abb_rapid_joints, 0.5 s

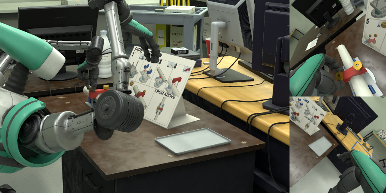R joints 169 66 -75 104 -76 115 -138, 430 -286 385, 0 0 -100, 100 0 0, 96, tips 15 -12 123, 21 106 124, 4 106 125, -13 107 122, -28 104 102. L joints 151 38 -112 89 83 -110 118, 638 264 146, 0 0 -100, -21 -98 0, 22, tips 15 -28 124, 25 -65 126, 6 -65 125, -10 -39 59, -21 -39 53. Torso joints 29. Base. Camera -452 -1378 700, 62 73 -29, 77 -64 0
T_ROB_R: MoveAbsJ [169.1,66.0,-75.1,104.4,-76.2,115.5,-137.7], vmax, fine, tool0;
T_ROB_R: g_MoveTo 96.0;
T_ROB_R: Set_thumb [14.9,-11.9,123.1];
T_ROB_R: Set_index [21.1,105.6,124.2];
T_ROB_R: Set_middle [3.9,106.2,125.3];
T_ROB_R: Set_ring [-12.6,106.7,121.6];
T_ROB_R: Set_little [-28.2,104.3,102.2];
T_ROB_L: MoveAbsJ [150.8,38.4,-112.3,89.0,83.2,-109.6,118.0], vmax, fine, tool0;
T_ROB_L: g_MoveTo 22.3;
T_ROB_L: Set_thumb [14.9,-27.8,124.4];
T_ROB_L: Set_index [24.7,-64.9,125.6];
T_ROB_L: Set_middle [6.2,-65.2,125.3];
T_ROB_L: Set_ring [-9.5,-39.3,58.7];
T_ROB_L: Set_little [-21.5,-38.9,53.4];
Set_torso [29.2];
Set_base [0.0,0.0,0.0];

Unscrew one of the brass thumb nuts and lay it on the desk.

T_ROB_R: MoveAbsJ [169.0,66.2,-75.1,104.6,-76.2,115.3,-137.7], vmax, fine, tool0;
T_ROB_L: MoveAbsJ [151.2,61.1,-106.7,106.7,77.9,-77.9,58.6], vmax, fine, tool0;
T_ROB_L: g_MoveTo 32.6;
T_ROB_L: Set_thumb [14.9,-22.3,124.4];
T_ROB_L: Set_index [23.6,-70.6,125.6];
T_ROB_L: Set_middle [6.2,-70.9,125.3];
T_ROB_L: Set_ring [-9.5,-40.3,63.6];
T_ROB_L: Set_little [-21.1,-39.3,58.3];
Set_base [0.0,-0.1,0.0];
